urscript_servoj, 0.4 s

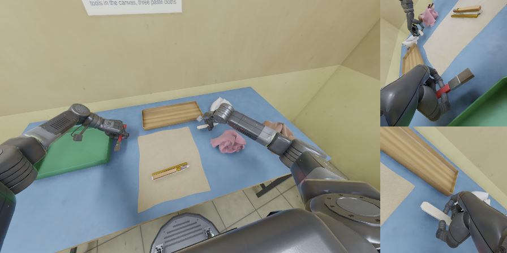R joints 42 44 -48 94 33 -65 42, 550 -268 27, 1 0 -100, 100 -2 1, 7, tips 18 31 107, 18 62 108, 7 45 62, -10 43 56, -22 41 51. L joints 77 27 -94 38 130 -70 -103, 591 214 30, 12 -2 -99, 15 99 0, 4, tips 17 -33 106, 19 -59 108, 6 -45 63, -10 -42 56, -22 -42 51. Torso joints 310. Base. Camera 84 -22 600, 64 -19 -74, -27 -96 1
servoj([0.7323, 0.7755, -0.8427, 1.6415, 0.5778, -1.1283, 0.7270]) # right
rq_move(235) # right
set_thumb([0.018, 0.031, 0.107]) # right
set_index([0.018, 0.062, 0.108]) # right
set_middle([0.007, 0.045, 0.062]) # right
set_ring([-0.010, 0.043, 0.056]) # right
set_little([-0.022, 0.041, 0.051]) # right
servoj([1.3495, 0.4738, -1.6487, 0.6604, 2.2751, -1.2186, -1.7947]) # left
rq_move(244) # left
set_thumb([0.017, -0.033, 0.106]) # left
set_index([0.019, -0.059, 0.108]) # left
set_middle([0.006, -0.045, 0.063]) # left
set_ring([-0.010, -0.042, 0.056]) # left
set_little([-0.022, -0.042, 0.051]) # left
set_torso([0.310])
set_base([0.000, 0.000, 0.0000])

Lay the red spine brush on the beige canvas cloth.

servoj([0.7318, 0.7762, -0.8425, 1.6434, 0.5775, -1.1288, 0.7278]) # right
rq_move(255) # right
set_thumb([0.018, 0.038, 0.103]) # right
set_index([0.020, 0.052, 0.102]) # right
set_middle([0.007, 0.044, 0.063]) # right
set_ring([-0.010, 0.044, 0.056]) # right
set_little([-0.021, 0.041, 0.051]) # right
servoj([1.3730, 0.6003, -1.6787, 0.9739, 2.2225, -1.0310, -1.5631]) # left
rq_move(255) # left
set_thumb([0.018, -0.042, 0.102]) # left
set_index([0.020, -0.051, 0.103]) # left
set_middle([0.006, -0.044, 0.063]) # left
set_ring([-0.010, -0.043, 0.056]) # left
set_little([-0.021, -0.041, 0.052]) # left
